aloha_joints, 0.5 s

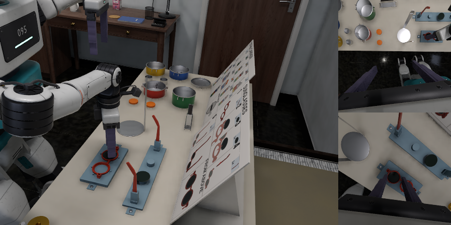R joints 88 25 -99 104 -94 81 -120, 414 -69 50, 0 0 -100, 33 -94 0, 52. L joints 112 54 -75 125 120 -108 77, 309 211 293, 0 0 -100, 0 -100 0, 128. Torso joints 327. Camera 611 -797 659, -2 85 -53, 99 7 8
[1.953, 0.951, -1.316, 2.182, 2.101, -1.883, 1.348, 1.00, 1.536, 0.441, -1.732, 1.816, -1.648, 1.410, -2.097, 0.40, 0.327]

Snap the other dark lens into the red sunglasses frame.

[1.953, 0.950, -1.317, 2.183, 2.101, -1.882, 1.348, 1.00, 1.561, 0.485, -1.700, 1.747, -1.605, 1.443, -1.954, 0.47, 0.327]
